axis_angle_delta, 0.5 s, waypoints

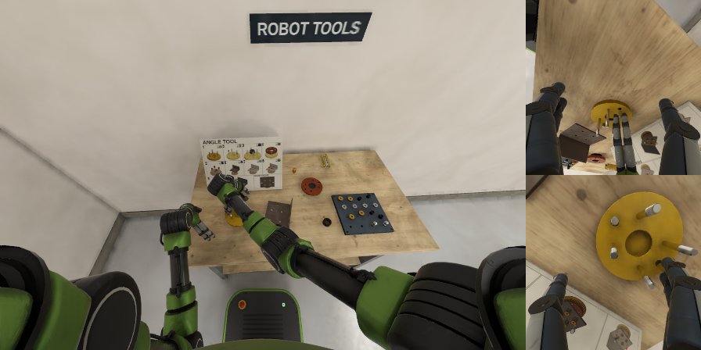R 565 130 47, 0 0 -100, -76 65 0, 126, tips 0 -75 146, 12 74 147, -12 74 147. L 427 263 97, 13 -22 -97, 86 50 0, 126, tips 0 75 145, 12 -74 147, -12 -74 147. Base. Head 0 52. Camera 109 2 846, 62 0 -79, 0 -100 0

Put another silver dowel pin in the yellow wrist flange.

right position: -0.1 0.0 -0.7; thumb: 0.0 0.0 -0.1; index: 0.0 0.1 0.0; middle: 0.0 0.0 0.0
left position: 0.0 0.0 0.0
base: 0.0 0.0 0.0
head: -0.1 0.0
